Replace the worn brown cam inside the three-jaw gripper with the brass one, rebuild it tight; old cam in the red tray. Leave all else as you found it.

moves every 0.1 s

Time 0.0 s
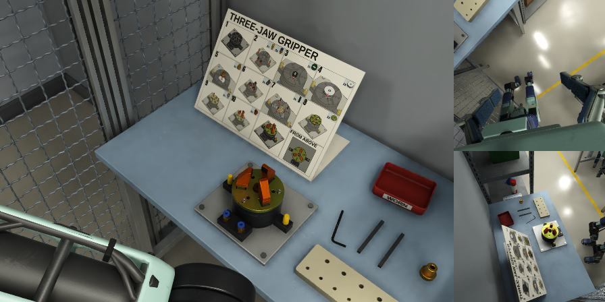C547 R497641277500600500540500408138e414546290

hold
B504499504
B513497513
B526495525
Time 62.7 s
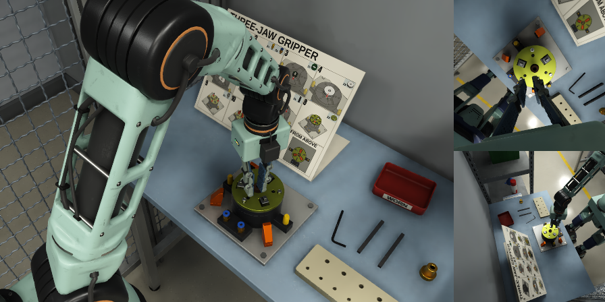C547 R517681393500600500594500533018e483553336

R506500502500548500500
R506500502500548500500
R506500502500547500500
R507500502500548500500
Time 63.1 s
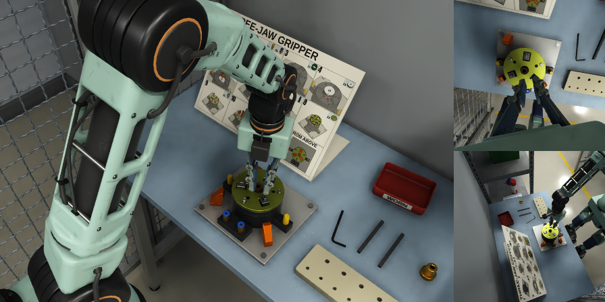C547 R520681394500600500593500462018e482553339

R507500502500549499500
R506500502500548500500
R506500502500548500500
R507501501500549500500
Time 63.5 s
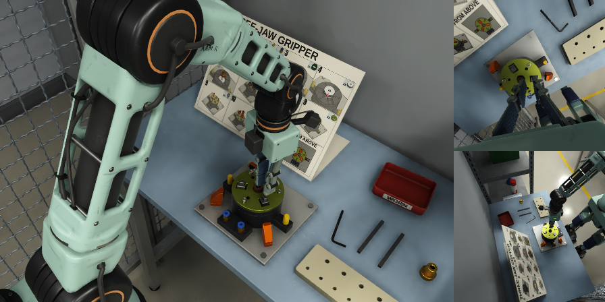C547 R523681395500600500544500410018e481554342

R506501501500548500500
R506500502500549500500
R506499502500549500500
R506499502500549500500
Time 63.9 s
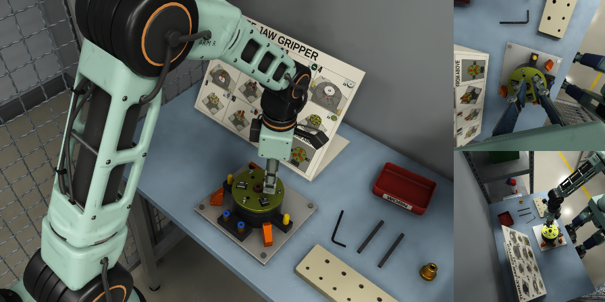C547 R526681395499600500472500404018e479554346

R506500502500548500500
R505500502500548500500
R506500502500548499500e498503507
R506500502500548499500
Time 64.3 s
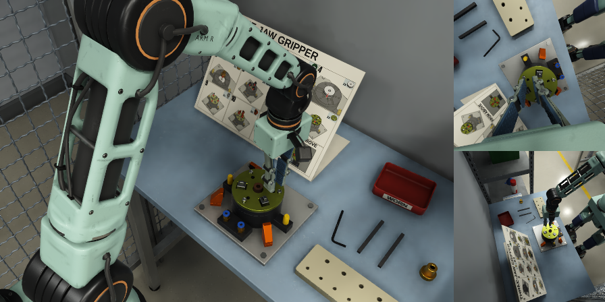C547 R528680396500600500420500440018e478555349

R506500502500548500500
R506500502500547500500
R506500502500542500500
R504500502500536500500
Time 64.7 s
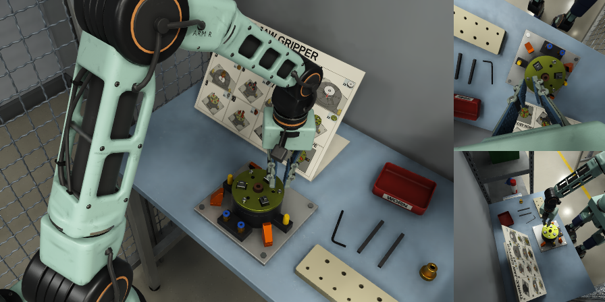C547 R531680397500600500401500511018e476557353

R503502501500527500500
R502506501500518500500
R502512500500510500500
R501516500
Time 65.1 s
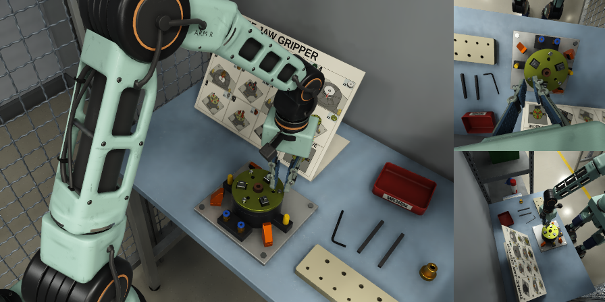C547 R531684397499600500406499535018e476558356

R500514500
R500509500500500499500
R500506500
R500504500
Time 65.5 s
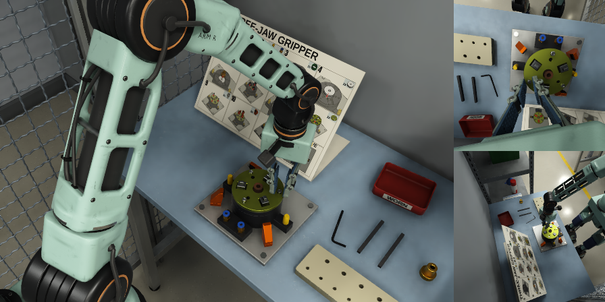C547 R531688397500600500406500535018e478560359

R500503499
R499502499
hold
hold
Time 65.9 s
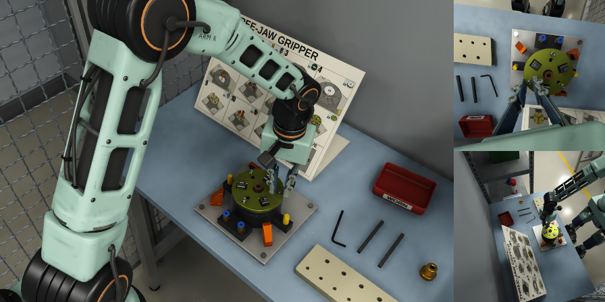C547 R531688397500600500406500535018e478560359

hold
R500502499
R500502499500500500482
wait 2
R501502500499500500500
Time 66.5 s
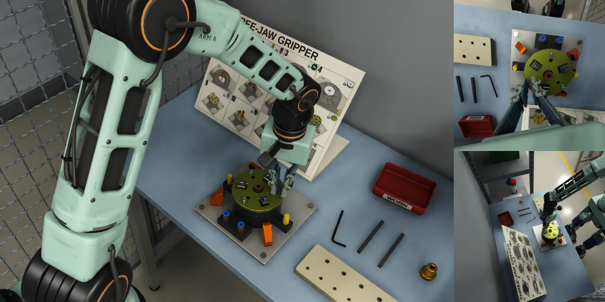C547 R531689397500600501406500535009e478560359

hold
hold
R501501500500496500500
R501501500500477500500
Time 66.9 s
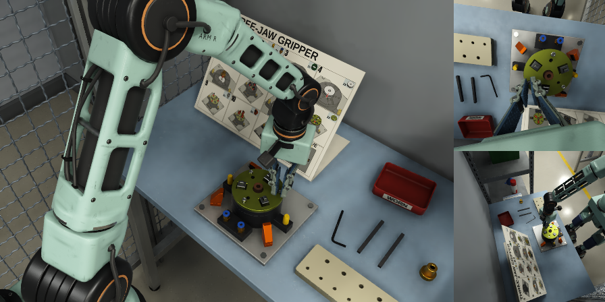C547 R531689397500600500406500533009e478560359

R501501500500456500500
R501501500500446500500
R500501500500443500500
R500501500500444500500
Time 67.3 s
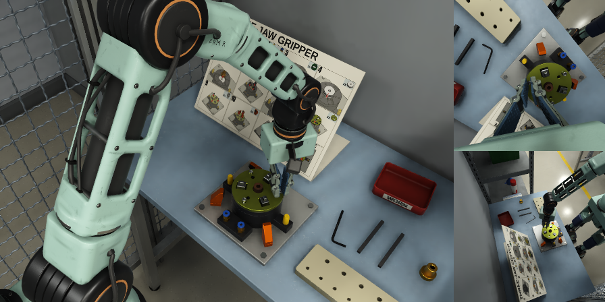C547 R531689397500600500408500461009e482559355

R500501500500444501500
R500501500500444501500e514500488
R500501500500444500500
R499501500500444500500
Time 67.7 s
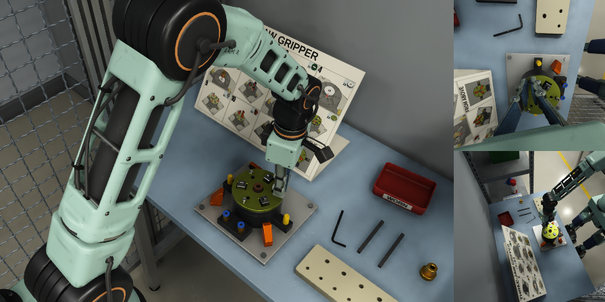C547 R532688397500600500467500406009e487559350

R499501500500444500500
R499501499499444501500
R500501499499444501500
R500501499499444501500
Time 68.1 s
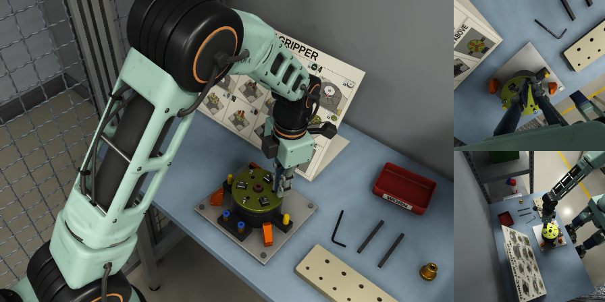C547 R532688398500600500549500413009e491560346

R499501498500445500500
R500501498500444500500e513502487
R500500498500444500500
R500500498499445500500
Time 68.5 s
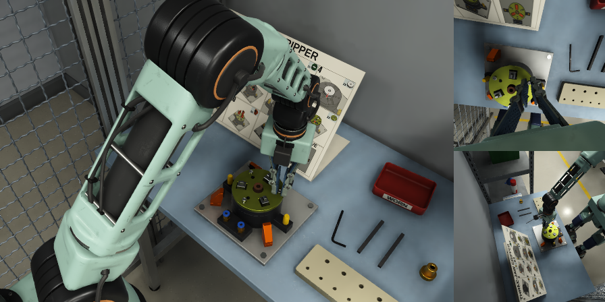C547 R531688398501600501598499478009e496560341

R500500498499445500500
R501500498499445500500
R501500498499444500500
R501500498499445500500
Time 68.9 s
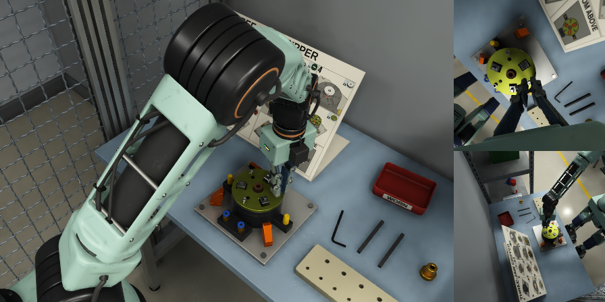C547 R531688398501600500581499558009e501562337

R501500498500445500500e517508485
R501500498500445500500
R501500498500446500500
R501500499499445500500
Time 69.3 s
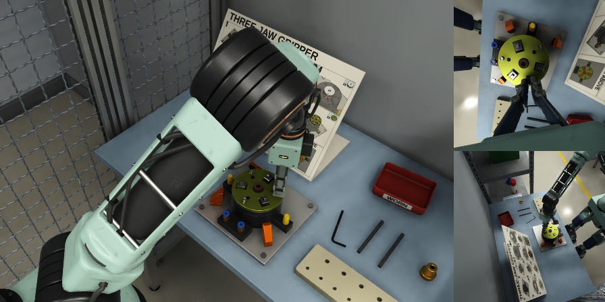C547 R531688398500600501512499599009e508566331

R502500499499448500500
R502500499500468500500
R502500499500489500500
hold
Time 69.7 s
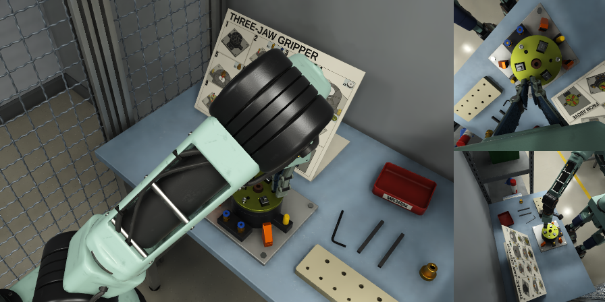C547 R531688397500600500463500593009e512568328

R501500499500501500500
R501500499500501500514
R502499499500501500507
hold
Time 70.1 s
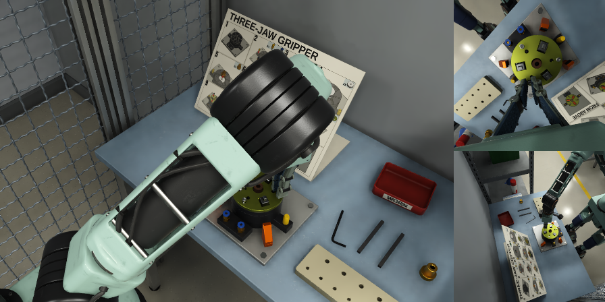C547 R531688397500600500463500593015e512568328

hold
R499500501500504500500
R499500500500523500500
R500500500500544500500
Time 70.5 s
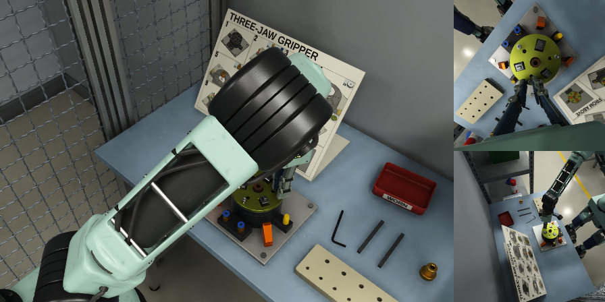C547 R531688397500600500477500597016e511567329

R500500500500554500500
R500500500500555500500
R499500500500555500500
R499500500500556500500
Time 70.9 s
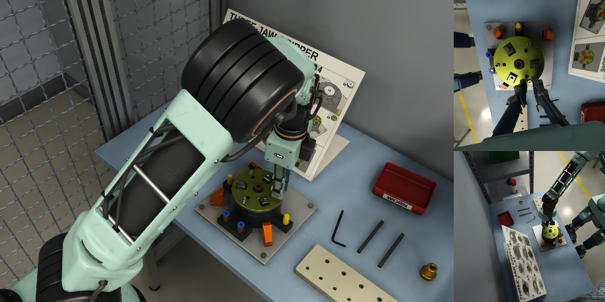C547 R531688397500600501556500583016e504563334

R500500500499555500500e488495511
R501500500500556500500
R500500500500555500500
R499500500500555500500
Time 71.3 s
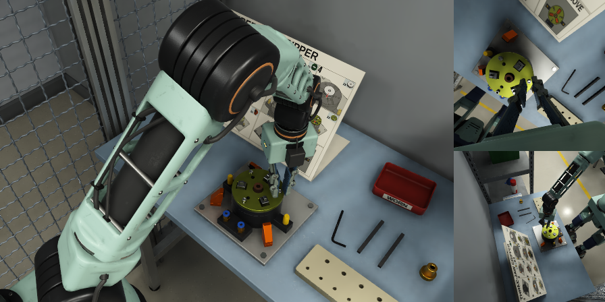C547 R531688397500600500599500514016e498561339

R500500501500556500500
R500500500500554500500
R501500500499554500500
R500500500499556500500
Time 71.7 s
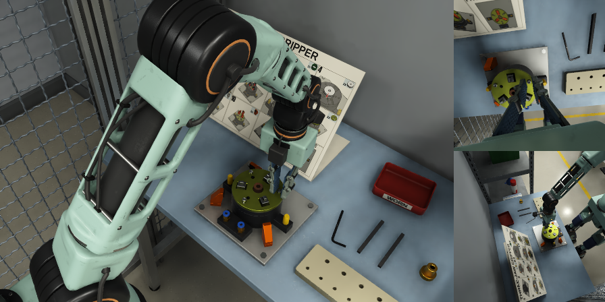C547 R531688397500600500577500436016e493560344

R500500500500556500500
R500500500500555500500
R500500500500556500500e492499508
R500500500500555500500
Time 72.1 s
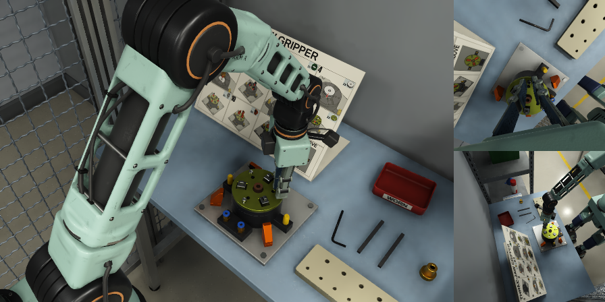C547 R531688398500600500503500400016e489559348

R500500499500555500500
R500500500500555499500
R500501500500556499500
R500501500500556500500
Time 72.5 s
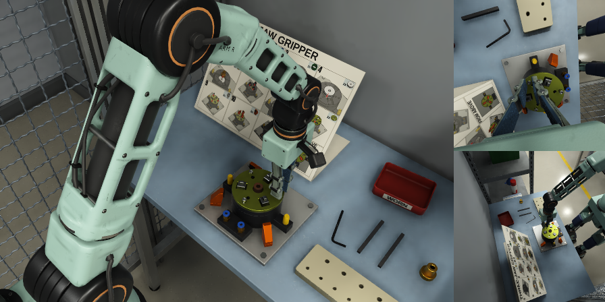C547 R531688397500600500428500431016e484559353

R500500500500555500500
R500500501500555500500
R499500500500554500500
R500500500500551500500e492502508
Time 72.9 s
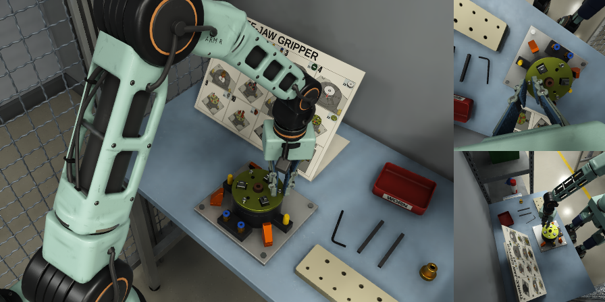C547 R531688397500600500400500506016e479560357

R500500500500533500500
R500501500500512500492
R500502500
R500502500500496500500
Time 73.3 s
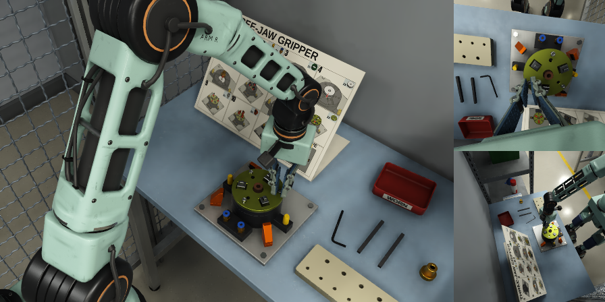C547 R531689397500600500406500535009e478560358

R500502500500476500500
R500502500499455500500
R500502500499446500497
R500502500500443500500
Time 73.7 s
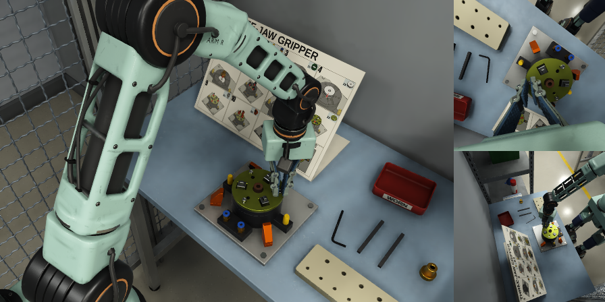C547 R531689397500600499402500482008e481560356

R500502500500443500500
R500502500500443501500
R500502500500444501500
R500502499500443501500
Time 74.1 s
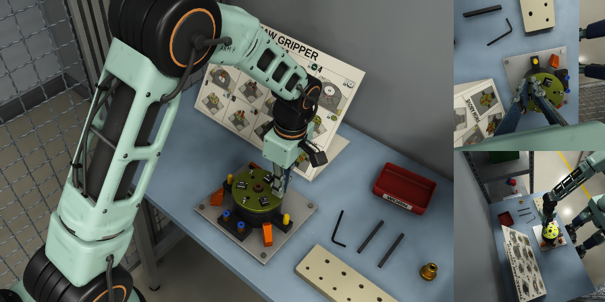C547 R532688397500600500447500415008e485559352

R499502499500443500500
R499502499500443500500e513501488
R499502499500444501500
R499502499499443501500
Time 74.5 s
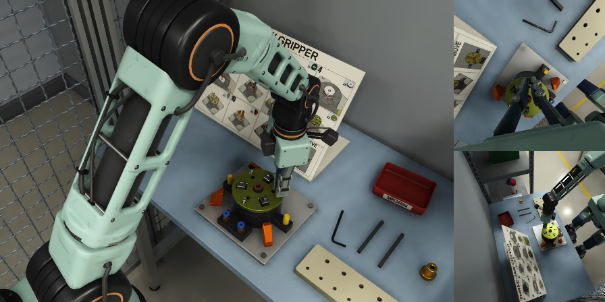C547 R532688398500600500529500404008e490560347

R499502499499444500500
R499502499500443500500
R499502498500443501500
R499502498499443501500
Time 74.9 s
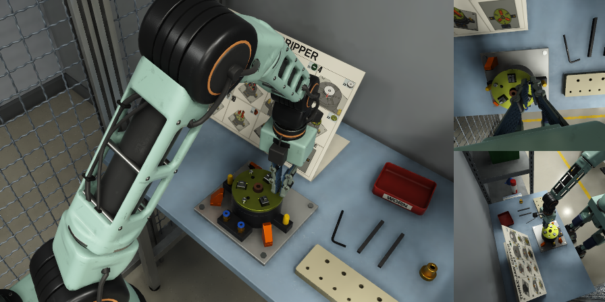C547 R531688398501600500590499457008e495560343

R499502498499443501500
R500502498499443501500e516505486
R500502498500444500500
R500501498500443500500
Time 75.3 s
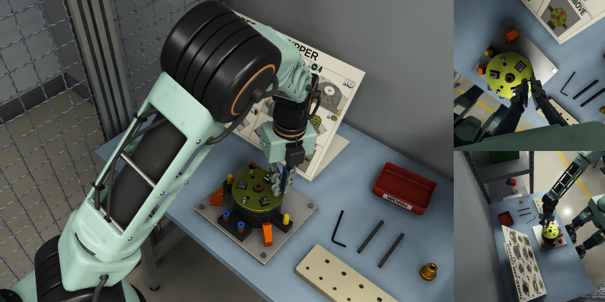C547 R531688398501600500593499538008e500562338

R500501498499443500500
R500501498499443500500
R500501498500443501500
R500501498500444501500
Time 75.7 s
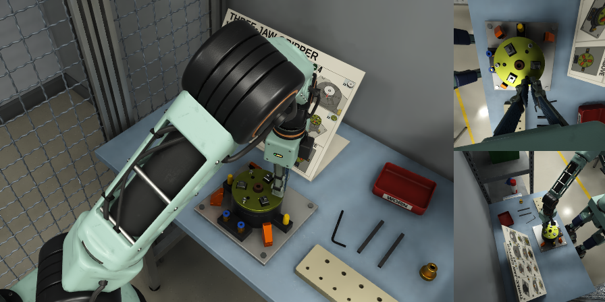C547 R531688398500600500534500594008e506565333

R500501499500443500500e519511485
R501501499500447500500
R501501499500467500500
R501501499500488500500
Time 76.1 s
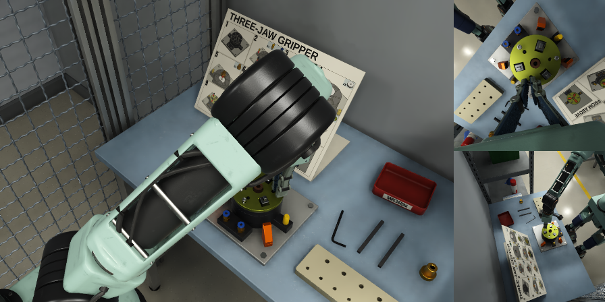C547 R531688398500600500466500594008e512568328

hold
hold
R501501500500500500508
R501500500500504500500
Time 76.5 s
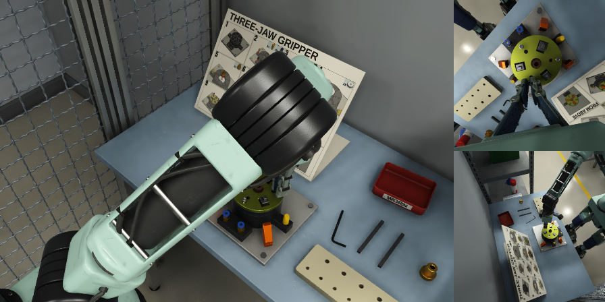C547 R531688398500600500463500593009e512569327

R501500499500523500500
R500500500500544500500
R499500500500553500500
R500500500500556500500
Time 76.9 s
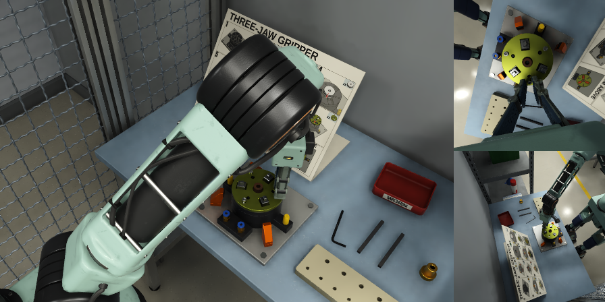C547 R531688397500600500517500599016e508565331

R500500500500556500500
R500500500500555500500
R501500500500555500500
R501500500500555500500
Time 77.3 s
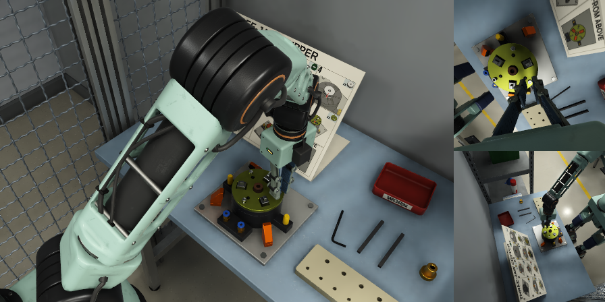C547 R531688397500600500585500553016e501562337

R501500501500555500500
R500500500500554500500e490497509
R500500500500555500500
R500500500500556500500
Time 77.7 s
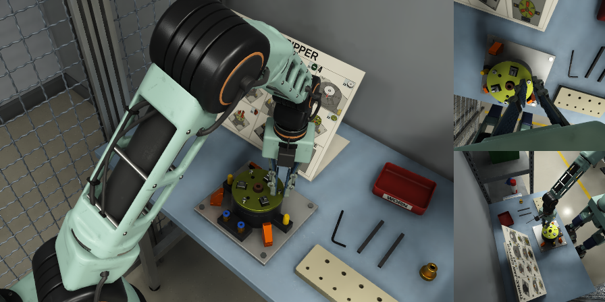C547 R532688397500600500596500472016e496560341

R500500501499555500500
R500500500499555500500
R500500500500555500500
R500500500500555500500
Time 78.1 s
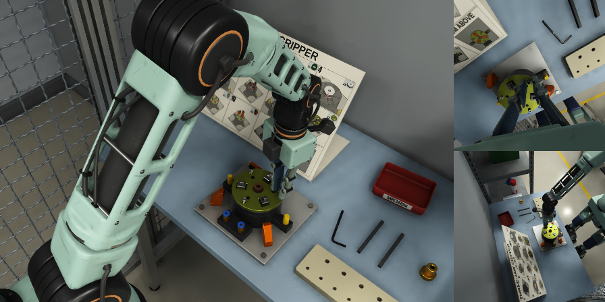C547 R532688397500600500543500410016e491560346

R500500500500555500500
R500500500500555500500
R499500499500555500500
R500500500500555499500
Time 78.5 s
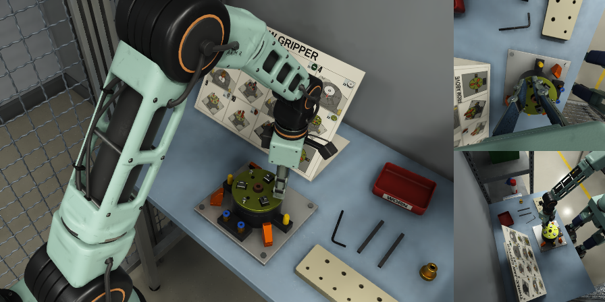C547 R531688397499600500463500407016e486559351

R500500500500555499500e491501508
R500500500500555500500
R500500499500555500500
R500500500500555500500
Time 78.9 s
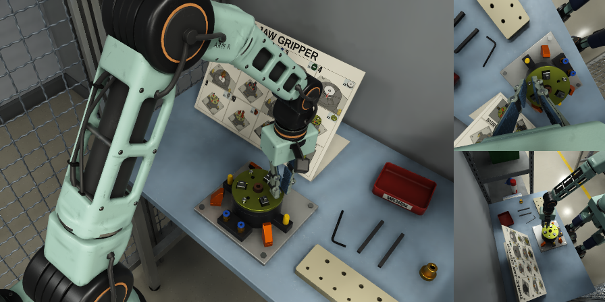C547 R532688397500600500406500466016e482559354

R499501500500555500500
R500501500500551500500
R500501500500532500500
R500501501500512500491
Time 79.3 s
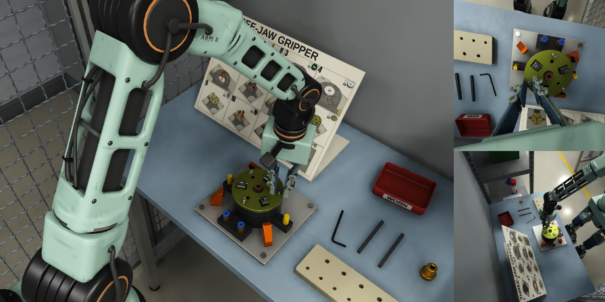C547 R531688397500600500406499534016e478560358

R500502500
R500502500500495500500
R501501500500476500500
R501501500499455500500
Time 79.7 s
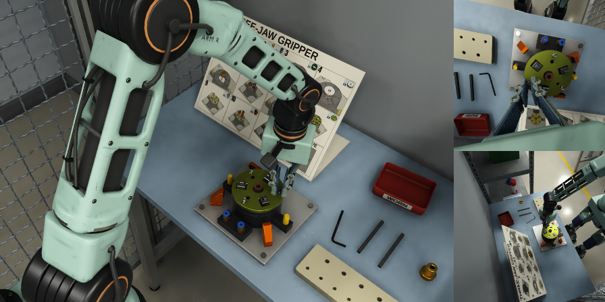C547 R531689397499600500402499522009e479560358

R501501500500445499500
R500502500500443500500
R500502500500443500500
R500502500500443500500e514499487
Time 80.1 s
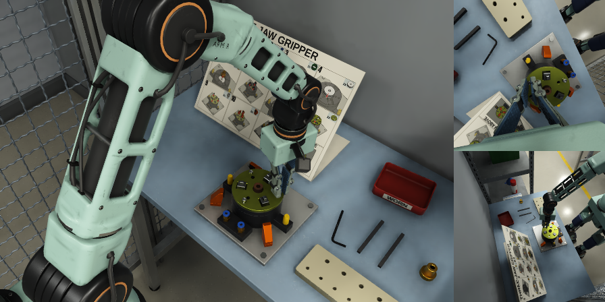C547 R532689397500600500417500444008e483560354

R500502500500443500500
R499502500500444501500
R499502500500443501500
R499502499500444501500
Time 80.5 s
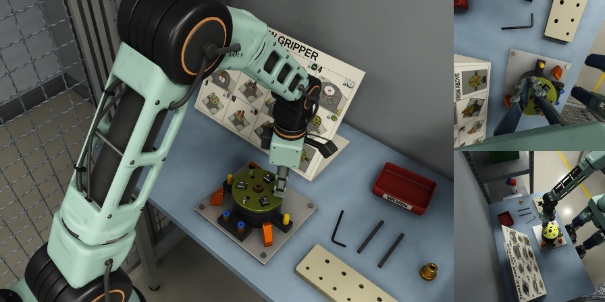C547 R532688398500600500487500401008e488559349

R499501499500444500500
R499501499499444500500
R499501499499443500500
R499501498499443501500
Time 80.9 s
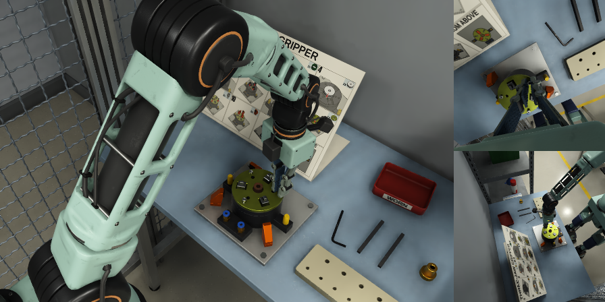C547 R532688398501600500565499424008e492560345

R499501498500444501500
R499501498500445501500
R499501498499444500500e515505487
R500501498499444500500
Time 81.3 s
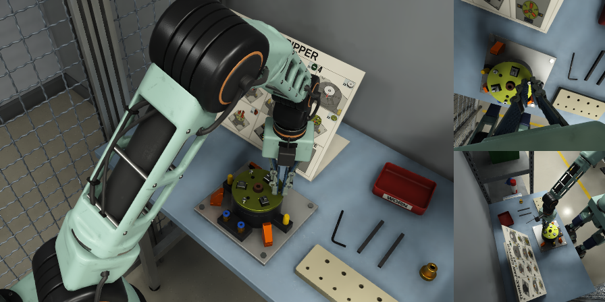C547 R531688398501600500600499497008e498561340

R500501498499443501500
R500501498500444501500
R501501498500444500500
R501501498500443500500
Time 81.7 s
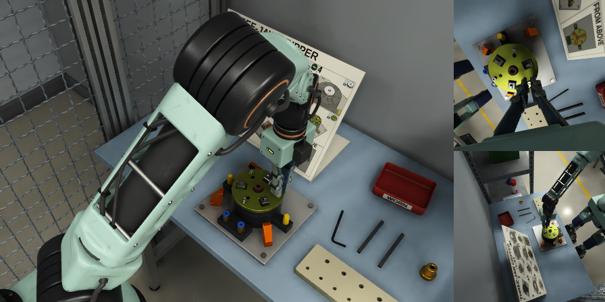C547 R531688398500600501568499573008e503563335

R501501498499444500500
R501501498500444500500
R501501499500444500500
R501501499500448500500
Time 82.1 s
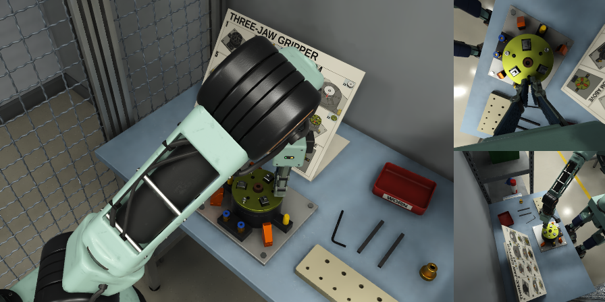C547 R531688398500600500492500600008e509567330

R501501499500467500500
hold
R501501499500498500500
hold
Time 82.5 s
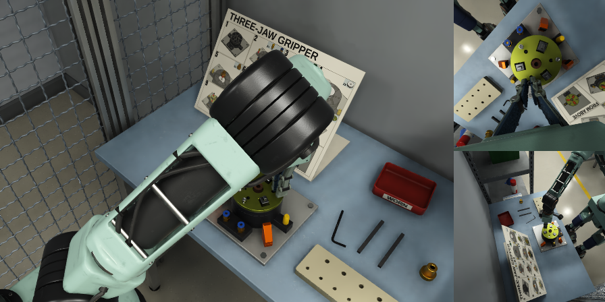C547 R531688398500600500463500593008e512569328

R501501500500500500508
hold
hold
hold
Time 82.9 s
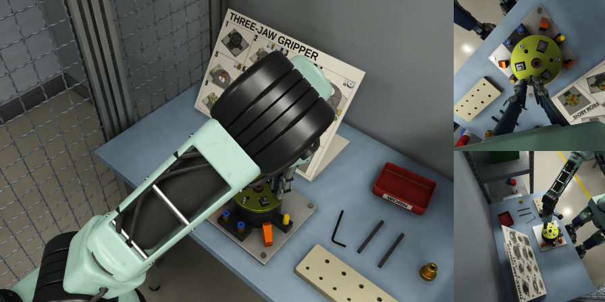C547 R531688397500600500463499593016e512569328

R500500500500504500500
R500500500500523500500e496497504
R500500500500544500500
R500500500500554500500
